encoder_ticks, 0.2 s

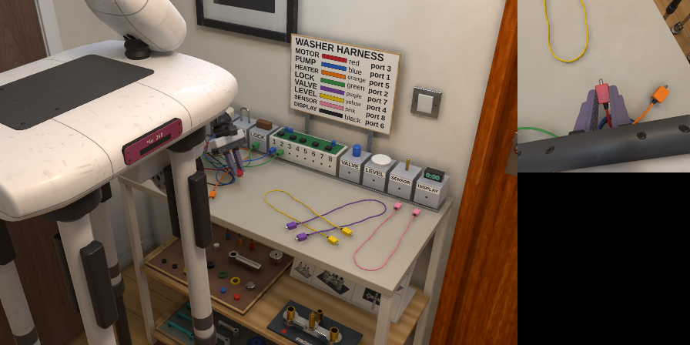R joints -83 89 95 112 65 79 80, 623 110 71, -12 -45 -88, -97 25 0, 17. Torso joints 678. Base. Camera -544 -790 965, 70 49 -52, 57 -82 -1
1102,3061,3132,3320,2793,2950,2955,17,678,0,0,2048

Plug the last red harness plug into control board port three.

1105,3072,3120,3323,2797,2880,2803,0,678,0,0,2048
